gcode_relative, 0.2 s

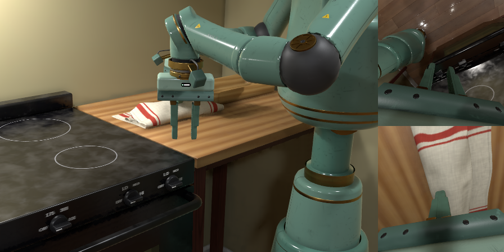R 388 -320 64, 6 -9 -99, 64 -76 11, 0. L 387 209 136, 0 0 -100, 100 0 0, 28. Base. Camera 422 1180 472, -4 -95 -31, -100 4 2

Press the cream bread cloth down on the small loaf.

T1 G91 G1 X0.0 Y0.0 Z0.0 A0.0 B0.0 C0.0 S1.0
